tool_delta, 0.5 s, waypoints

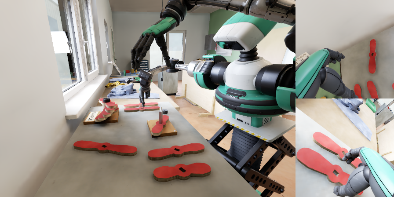R -40 311 921, 2 100 0, -13 1 99, 69, tips 15 5 124, 24 89 126, 7 89 125, -10 41 66, -22 39 59. L 15 29 477, 0 100 0, 92 0 39, 96, tips 15 12 123, 21 -106 124, 4 -106 125, -13 -107 122, -28 -104 102. Base. Camera 362, -1 29 96, 100 2 0

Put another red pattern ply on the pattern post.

R504501509500500501495t500505500i499496500m500495500r500500499l500500500 L500500500 B500500500
